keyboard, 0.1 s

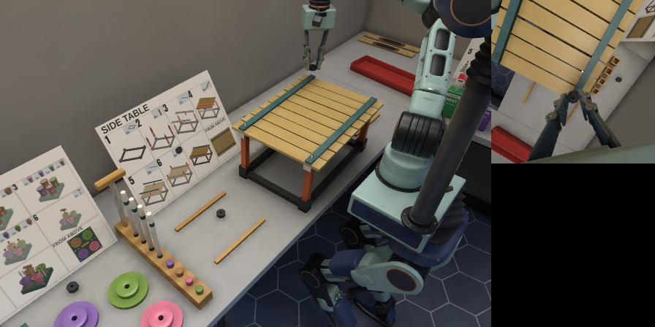R 225 614 1184, 1 100 -5, -100 0 -7, 25. Base. Camera 880, 0 67 74, 100 0 0

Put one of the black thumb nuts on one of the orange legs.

> f6 w4 x25
